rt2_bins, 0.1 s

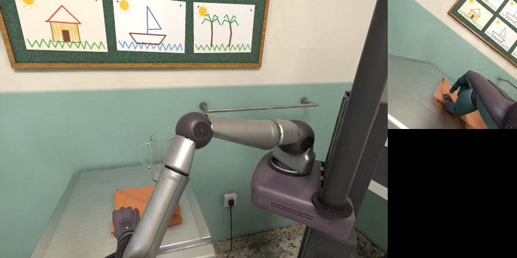R 500 370 39, 56 -40 -73, 59 -42 69, 10, tips 15 29 125, 15 64 126, 6 43 74, -10 40 66, -21 39 60. Camera 35 695 576, 47 -81 -36, -86 -51 1

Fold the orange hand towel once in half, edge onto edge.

0 128 128 128 128 128 128 252 128 132 127 129 123 127 128 128 127 128 128 127 128 128 126
